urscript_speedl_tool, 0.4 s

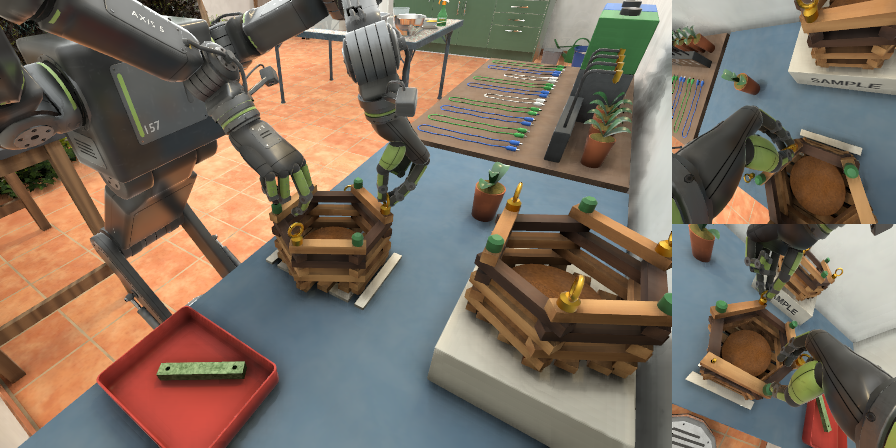R -92 335 489, -1 100 0, 83 1 -55, 34, tips 15 23 124, 24 71 126, 7 72 126, -10 40 66, -21 39 60. L 78 332 494, -33 94 -9, -91 -34 -24, 1, tips 15 -38 124, 23 -53 125, 6 -55 125, -10 -40 61, -21 -39 56. Base. Camera 482, -2 62 78, 100 3 0

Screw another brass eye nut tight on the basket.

speedl(in_tool([0.001, 0.000, 0.000, 0.00, 0.00, 0.00]), a=5) # right
rq_move(164) # right
set_thumb([0.000, 0.000, 0.000]) # right
set_index([0.000, 0.000, 0.000]) # right
set_middle([0.000, 0.000, 0.000]) # right
set_ring([0.000, 0.000, 0.000]) # right
set_little([0.000, 0.000, 0.000]) # right
speedl(in_tool([0.003, 0.003, 0.001, -0.03, -0.68, 1.86]), a=5) # left
rq_move(255) # left
set_thumb([0.000, 0.000, 0.000]) # left
set_index([0.000, 0.000, 0.000]) # left
set_middle([0.000, 0.000, 0.000]) # left
set_ring([0.000, -0.002, -0.008]) # left
set_little([-0.002, 0.001, -0.005]) # left
set_base([0.000, 0.000, 0.000])
